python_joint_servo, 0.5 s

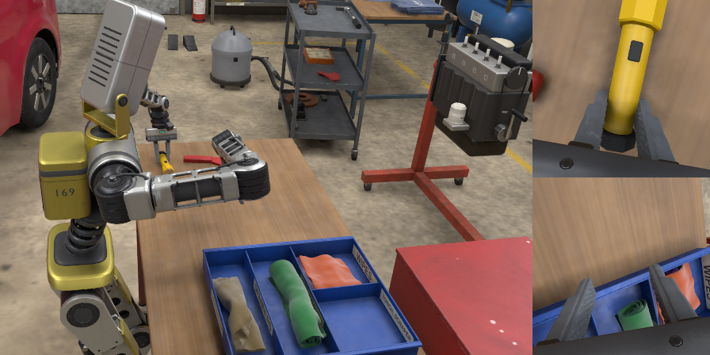R joints 101 12 -101 106 71 -74 9, 439 45 201, 43 13 -89, 90 -4 43, 56. L joints 80 83 -127 47 139 -69 -140, 262 642 19, 2 -31 -95, -100 -6 -1, 27. Torso joints 433. Base. Camera -9 -1439 1130, 27 83 -49, 96 -27 7
right.servo_j([1.758, 0.213, -1.754, 1.855, 1.233, -1.292, 0.164])
right.gripper.move(0.056)
left.servo_j([1.401, 1.450, -2.222, 0.823, 2.432, -1.212, -2.439])
left.gripper.move(0.027)
torso.move(0.433)
base.move(0.000, 0.000, 0.000)

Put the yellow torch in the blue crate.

right.servo_j([1.758, 0.215, -1.754, 1.860, 1.232, -1.293, 0.167])
right.gripper.move(0.055)
left.servo_j([1.524, 1.534, -2.171, 0.933, 2.253, -1.266, -2.331])
left.gripper.move(0.020)
